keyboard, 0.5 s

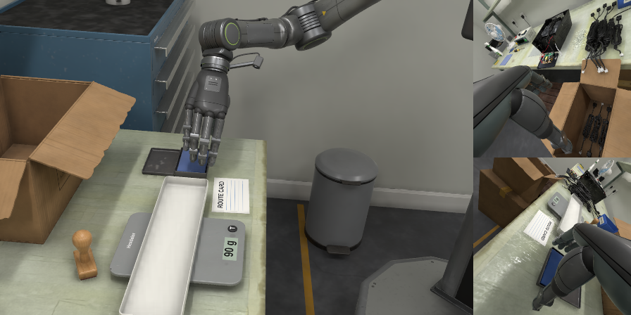R -26 545 992, -9 100 1, -5 1 -100, 114, tips 18 -12 147, 25 124 148, 5 124 149, -15 124 144, -33 122 123. L 337 385 298, 0 100 0, 75 0 66, 114, tips 18 13 147, 25 -124 148, 5 -124 149, -15 -125 145, -33 -123 122. Camera 594, 3 50 86, 100 -6 0

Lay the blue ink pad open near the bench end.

R> a12 s5 l1
